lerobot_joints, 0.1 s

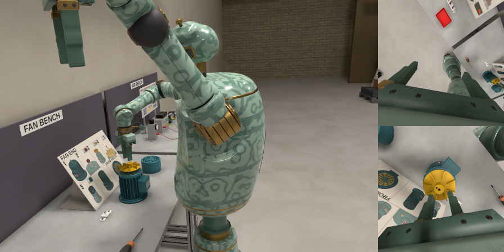R joints 89 77 -104 125 -128 90 -9, 339 -344 217, 1 0 -100, -54 84 -1, 33. L joints 150 6 97 46 -37 164 63, 336 509 718, 1 0 -100, 33 -94 0, 110. Torso joints 453. Base. Camera 226 1000 732, -14 -95 -28, -99 16 -5
{"right_j1.pos": 88.9, "right_j2.pos": 76.7, "right_j3.pos": -103.8, "right_j4.pos": 125.2, "right_j5.pos": -128.3, "right_j6.pos": 90.1, "right_j7.pos": -9.1, "right_grip.pos": 30, "left_j1.pos": 149.8, "left_j2.pos": 5.9, "left_j3.pos": 96.9, "left_j4.pos": 45.8, "left_j5.pos": -37.0, "left_j6.pos": 164.0, "left_j7.pos": 63.0, "left_grip.pos": 100, "t1.pos": 452.6, "forward.pos": 0.0, "left.pos": 0.0, "turn_left.pos": 0.0}

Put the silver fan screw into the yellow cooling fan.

{"right_j1.pos": 90.0, "right_j2.pos": 67.9, "right_j3.pos": -103.4, "right_j4.pos": 121.1, "right_j5.pos": -126.8, "right_j6.pos": 91.0, "right_j7.pos": -13.0, "right_grip.pos": 30, "left_j1.pos": 149.7, "left_j2.pos": 6.0, "left_j3.pos": 96.9, "left_j4.pos": 45.7, "left_j5.pos": -37.1, "left_j6.pos": 164.1, "left_j7.pos": 63.0, "left_grip.pos": 100, "t1.pos": 452.6, "forward.pos": -0.1, "left.pos": 0.0, "turn_left.pos": 0.0}
